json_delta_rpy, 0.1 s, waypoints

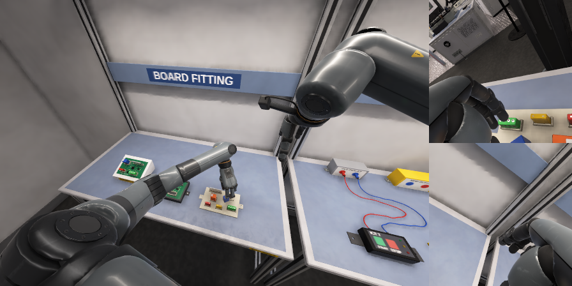R 506 -9 479, 0 0 -100, 100 0 0, 96, tips 17 -13 122, 29 106 123, 6 107 125, -18 107 121. L 517 159 98, -1 0 -100, 67 74 -1, 31, tips 17 -23 124, 26 -70 125, 6 -70 124, -13 -40 67. Base. Camera 128 36 746, 70 33 -63, 43 -90 0

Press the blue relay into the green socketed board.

{"right": {"position": {"x": -0.5, "y": 0.5, "z": -0.3}}, "left": {"position": {"x": 2.2, "y": -3.5, "z": -21.8}, "rotation": {"roll": 0.1, "pitch": -0.5, "yaw": -0.4}, "thumb": {"thumb_x": 0.1, "thumb_y": 0.1, "thumb_z": 0.0}, "index": {"index_x": -0.1, "index_y": -0.2, "index_z": 0.0}, "middle": {"middle_x": 0.0, "middle_y": -0.2, "middle_z": 0.1}, "ring": {"ring_x": 0.1, "ring_y": 0.2, "ring_z": -0.3}}, "base": {"forward": -0.1, "left": 0.0, "turn_left": 0.0}}
